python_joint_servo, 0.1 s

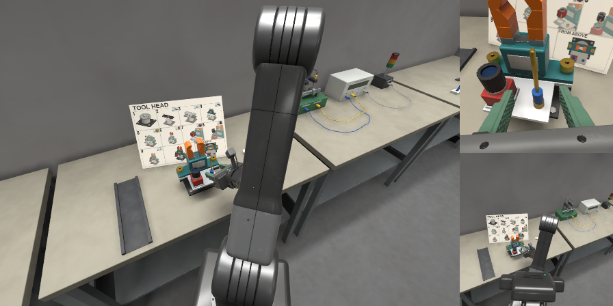R joints 7 38 123 113 51 20, 429 144 150, 57 65 -50, 76 -65 0, 56. Torso joints 539. Base. Camera -86 12 736, 72 10 -68, 14 -99 0
arm.servo_j([0.115, 0.667, 2.143, 1.968, 0.888, 0.350])
arm.gripper.move(0.056)
torso.move(0.539)
base.move(0.000, 0.000, 0.000)

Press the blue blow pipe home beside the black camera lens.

arm.servo_j([0.182, 0.493, 2.185, 1.795, 0.872, 0.526])
arm.gripper.move(0.087)
